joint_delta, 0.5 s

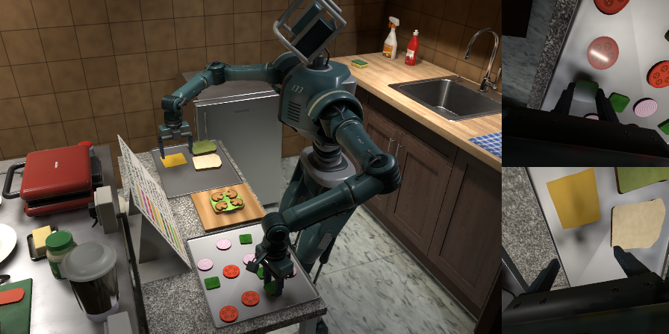R joints 85 30 -92 80 -93 85 132, 532 -151 92, 0 0 -100, -99 -15 0, 100. L joints 66 91 -88 93 -91 68 -158, 344 550 28, 0 0 -100, 34 -94 0, 39. Torso joints 455. Base. Camera 601 1332 915, -21 -83 -52, -97 24 0

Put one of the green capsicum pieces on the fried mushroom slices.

L513478546646453568744495 B500500500
